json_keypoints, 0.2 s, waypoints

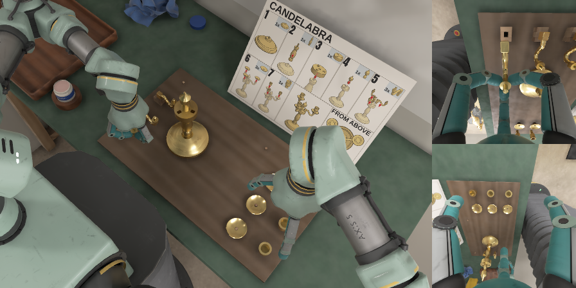R 368 -280 271, 0 0 -100, -87 48 0, 142, tips 0 -82 147, 70 41 146, -71 41 147. L 349 143 101, 0 0 -100, 87 50 0, 12, tips 0 17 132, 11 -6 132, -11 -6 131. Base. Camera 73 -321 1011, 38 28 -88, 64 -77 3
{"right": {"points": [368.4, -279.6, 391.3, 438.8, -319.0, 271.1, 297.0, -240.4, 271.6], "thumb": [0.0, -82.0, 146.6], "index": [70.4, 40.9, 146.5], "middle": [-70.6, 41.0, 146.6]}, "left": {"points": [349.3, 142.8, 220.5, 363.1, 151.1, 100.6, 335.8, 135.3, 100.5], "thumb": [0.0, 16.7, 131.6], "index": [11.1, -5.7, 132.2], "middle": [-10.7, -5.6, 131.1]}, "base": [0.0, 0.0, 0.000]}

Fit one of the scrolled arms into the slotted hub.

{"right": {"points": [368.3, -279.7, 391.3, 438.8, -319.1, 271.1, 297.0, -240.6, 271.5], "index": [70.5, 41.4, 146.4], "middle": [-70.6, 41.3, 146.5]}, "left": {"points": [335.7, 98.3, 247.4, 343.9, 104.9, 127.4, 326.9, 94.4, 127.4], "thumb": [0.0, 5.8, 124.7], "index": [-4.9, 4.0, 118.4], "middle": [3.8, 2.4, 120.3]}, "base": [-0.1, 0.1, 0.000]}
